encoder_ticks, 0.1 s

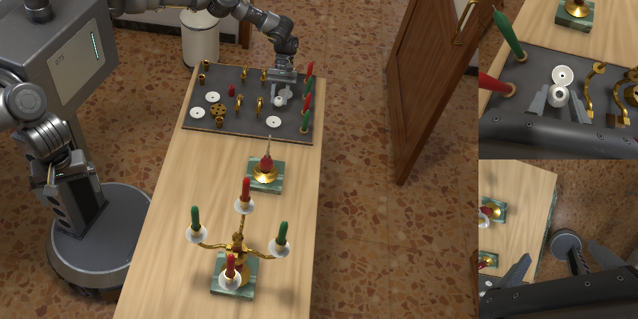R joints 152 53 -125 134 -80 37 -152, 360 -359 1240, 0 0 -100, -72 -70 0, 110. L joints 76 47 -112 41 -43 52 27, 598 478 894, 18 -59 -79, -96 -28 0, 38. Torso joints 826. Base. Camera 951 -783 2200, -23 57 -79, 91 41 4
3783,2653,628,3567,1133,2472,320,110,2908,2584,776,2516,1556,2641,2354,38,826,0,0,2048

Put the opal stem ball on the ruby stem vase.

3782,2652,629,3567,1134,2472,321,110,2913,2584,776,2520,1551,2641,2354,28,826,0,0,2048
